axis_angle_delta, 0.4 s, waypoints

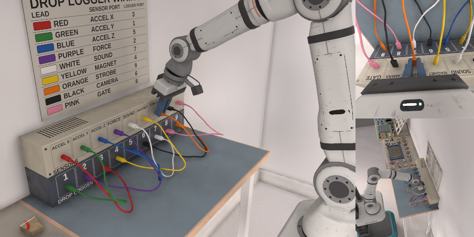R 600 -14 952, 41 0 -91, 0 100 0, 11. Camera -14 752 1340, 54 -75 -39, -81 -58 0

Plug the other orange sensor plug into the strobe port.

position: 1.3 0.0 -0.1; rotation: -0.49 -0.83 0.26 0.5; gripper: 0.0
